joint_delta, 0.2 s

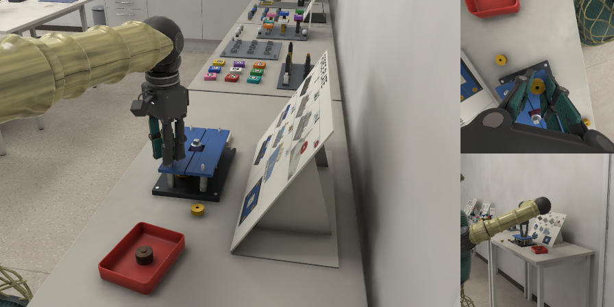R joints 115 29 75 103 110 82 -152, 699 -2 924, 1 1 -100, -67 75 0, 23. Torso joints 464. Base. Camera 822 -769 1358, 1 87 -50, 100 0 1

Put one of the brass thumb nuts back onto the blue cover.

R497500498502496496501494 B500500500
